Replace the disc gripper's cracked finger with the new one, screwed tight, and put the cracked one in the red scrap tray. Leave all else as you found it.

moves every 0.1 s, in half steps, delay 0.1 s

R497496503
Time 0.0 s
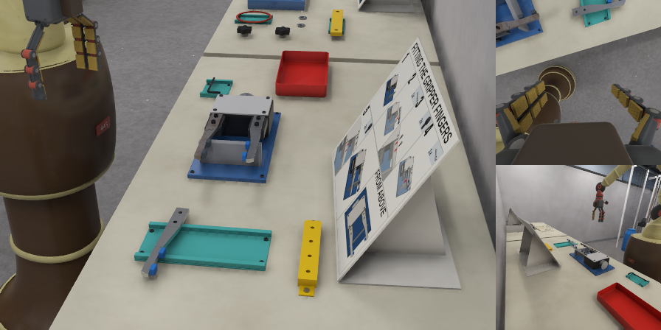C530 R418613516500600501463500407132e382484594

R499496502 B503496500
B509486500
B517473500
B524462500
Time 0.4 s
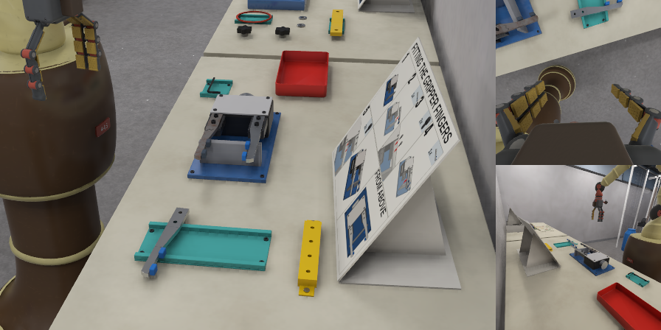C530 R419612512500600500463500407132e383484591

B528456500
B528455500
B525460500
B519470500
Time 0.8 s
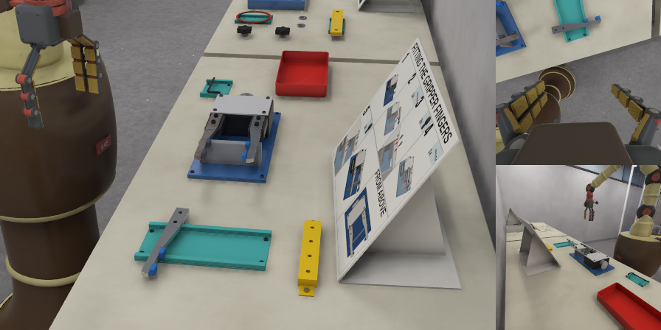C530 R423613489500600501463501407132e387485570

B510484500
hold
hold
hold
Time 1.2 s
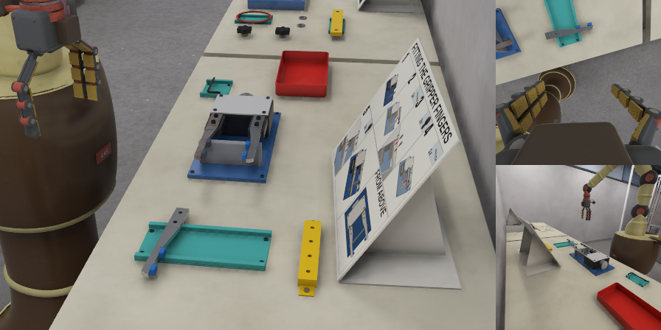C530 R424612483500600501463500407132e388484563

hold
R501502493
hold
hold
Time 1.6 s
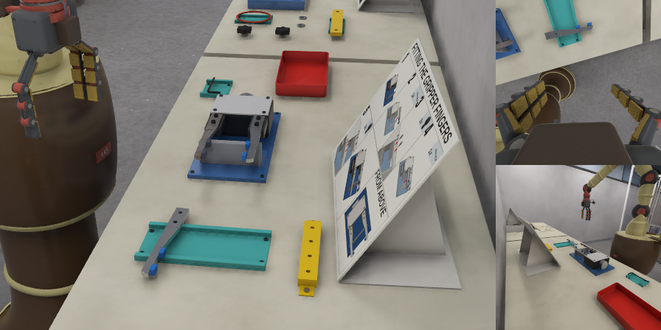C530 R424613482500600501463501407132e389484561

R499496507
R504498514500502500500
R511502524500506500500
R518506541500508500500
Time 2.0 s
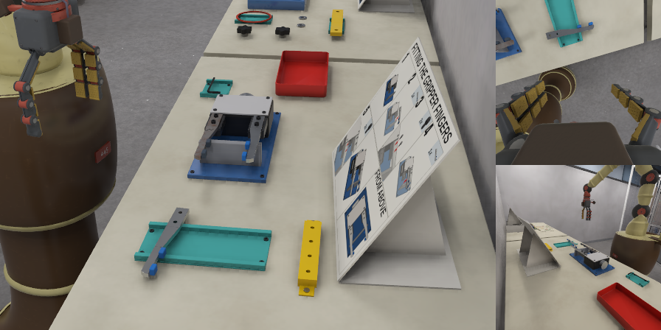C530 R425613485500600501462501408132e389484562

R524512559502510501500
R533516576502514501500
R541518585502516501500
R544518588502518501500
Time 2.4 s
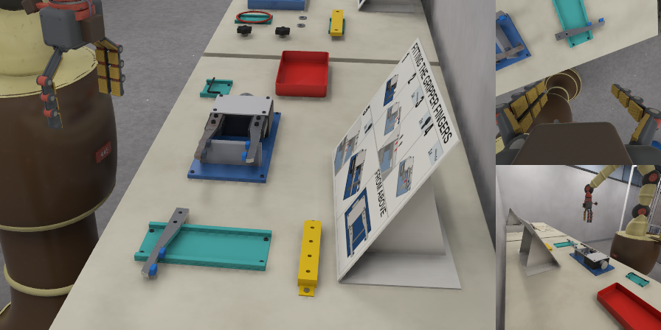C530 R431617498498600501453500412132e389483567

R543516590502518501500
R540518590504518501500
R539520589504518501500
R540520590503518500500
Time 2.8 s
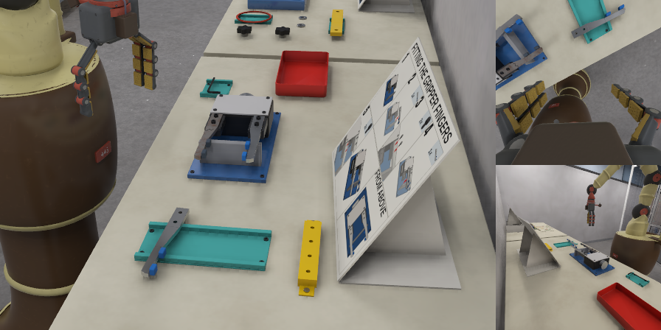C530 R441621517497600502441500419132e390483573

R542520591503518500500
R543520592504518498500
R543522592506516499500
R543524590504516501500
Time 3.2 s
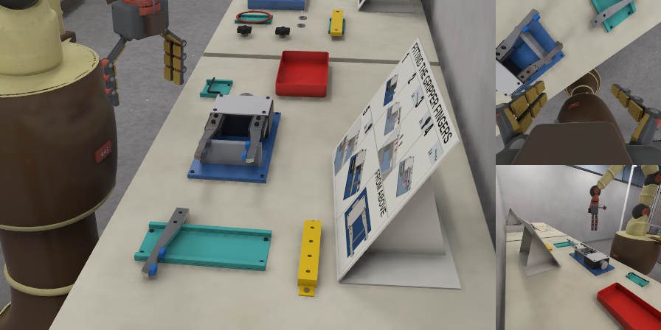C530 R450626536496600503431500428132e393483578

R540526587504518501500
R539522589504518498500
R540518587504518498500
R536514579504516498500
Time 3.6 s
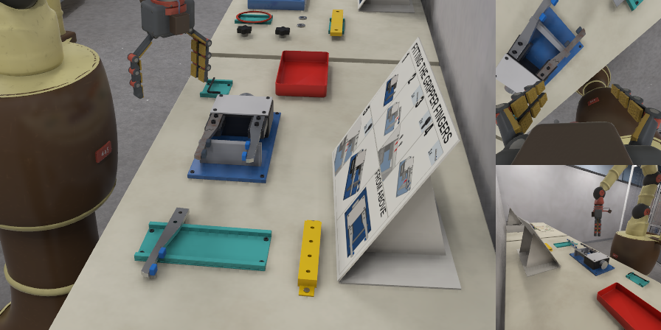C530 R458631553495600505423499436132e398485580

R531510564506512499500
R520508545506508499500
R513506529503506500500
R505502512501504498500
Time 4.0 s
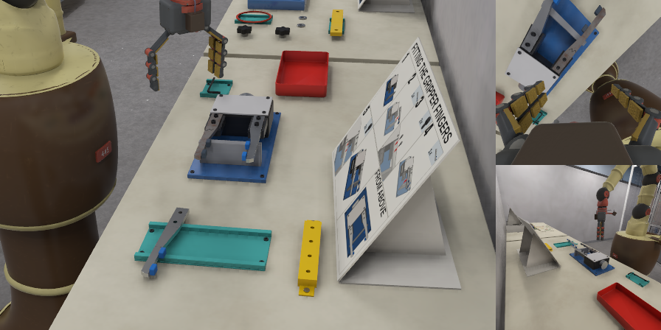C530 R465635568494600507417499444132e403486583

R500498503
hold
hold
hold
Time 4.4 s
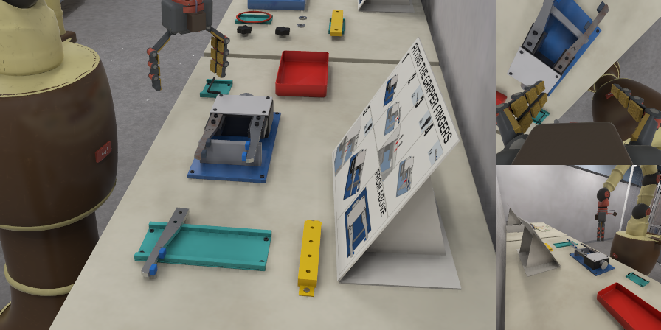C530 R466635569495600507416500445132e404486583

hold
R497496497
R497494497
hold
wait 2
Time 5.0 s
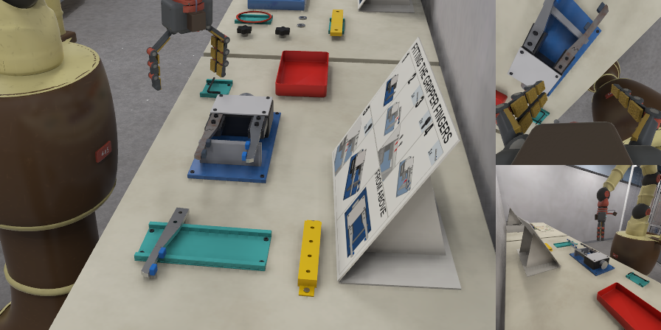C530 R466635569495600507416500445132e404486583

R500498516503504500460
R505498535504510501460
R508500563506516502460
R511500584509522502500
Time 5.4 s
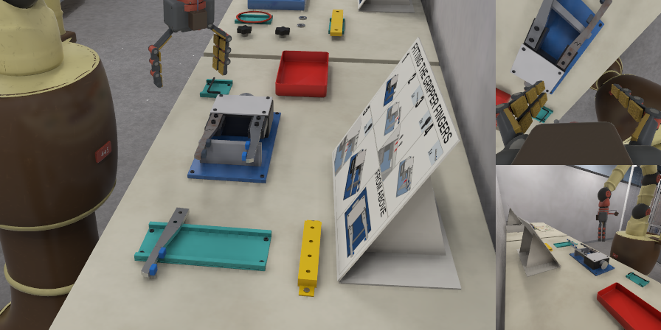C530 R467635574495599509414500450132e404486584

R512502595510526503500
R514502599513528503460
R513506598513528503460
R507508596514528501460
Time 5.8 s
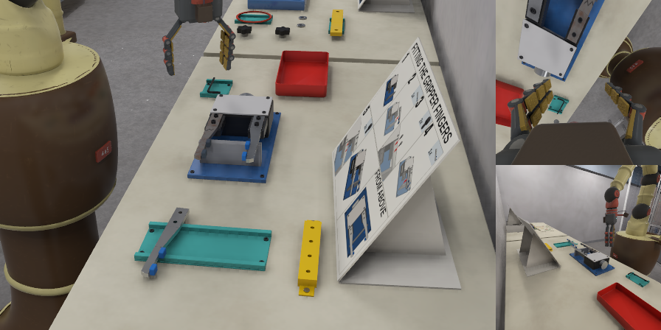C530 R470636595495599516406500467107e407487588

R505510595514528501460
R504514593514530501460
R502522592514530501460
R496532590514530501460
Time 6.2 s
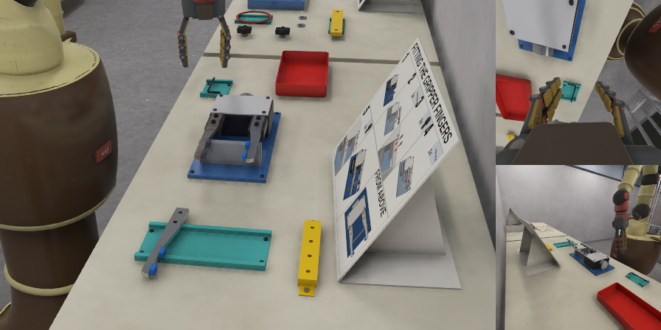C530 R472639615497597524401500488071e410488593

R496538584514530499500
R493542577514528499500
R495534560511522499500
R497524539507516498500
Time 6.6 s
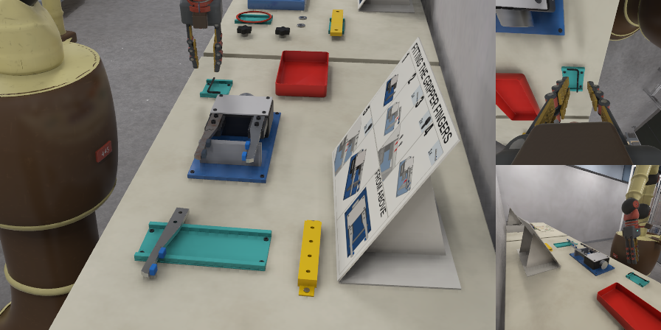C530 R471648633502595532400499508036e416493599

R497510516
R495500503
R498496499503500500500
hold
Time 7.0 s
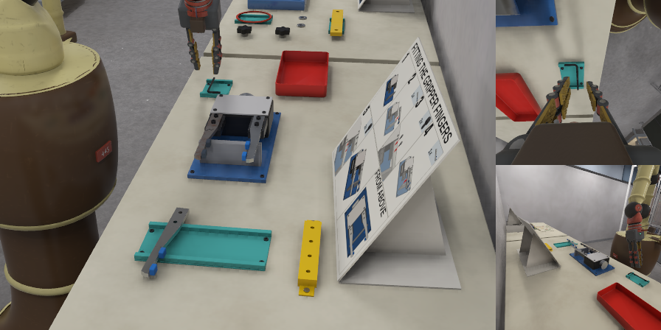C530 R471651637505594534401500513036e417495601

hold
R496512505500500500486
R498528509498502499500
R500538510497502500500
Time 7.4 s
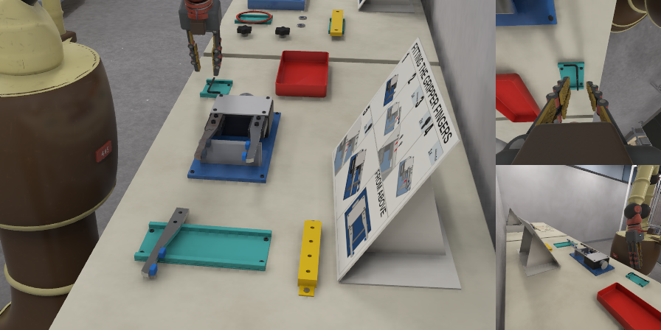C530 R471653638504594534401499514036e418496602

R502538510496502499500
R501536508
R499530507498500499500
R497516503
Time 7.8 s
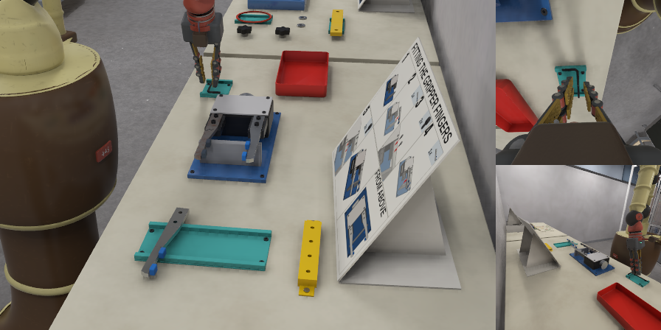C530 R472662640504595532401500515022e424502605

hold
hold
hold
R498498499
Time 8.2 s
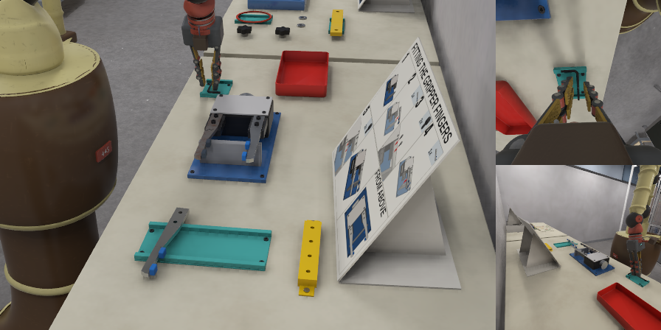C530 R472663640505595532401500514022e425503606

R500502500
R500504500
R498504499
R498504499
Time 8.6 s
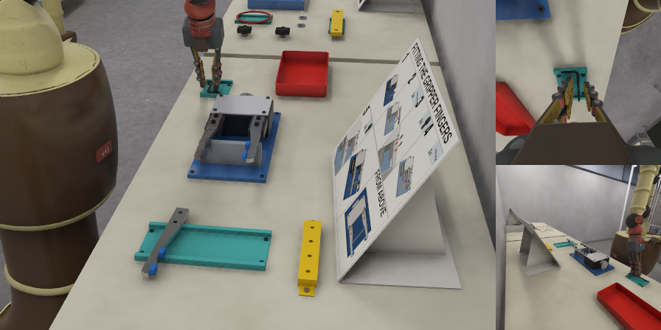C530 R472664640504595532401500514022e426504606

R498502499
hold
R497498500
R497500500
hold
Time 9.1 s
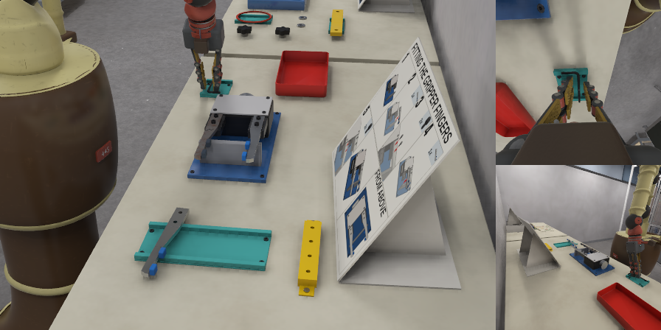C530 R472665640505595532401500514022e427505606

R498500499
R497500500
R498496499
hold
